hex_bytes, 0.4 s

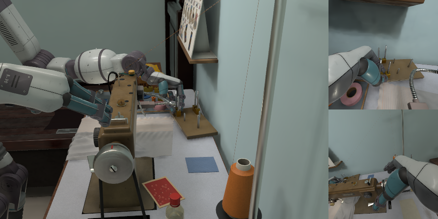R -185 241 537, 14 71 69, 98 0 -20, 119, tips 21 -14 152, 30 130 154, 6 130 155. L 40 504 1123, 24 81 -53, -92 3 -38, 0, tips 22 -43 153, 24 -71 155, 9 -56 79. Base. Camera 547, -1 41 91, 100 2 0

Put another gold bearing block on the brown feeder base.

800800800800800800000800800800800800800800800800800800800800800800FBA7E089182B7E975B831800800800800800800
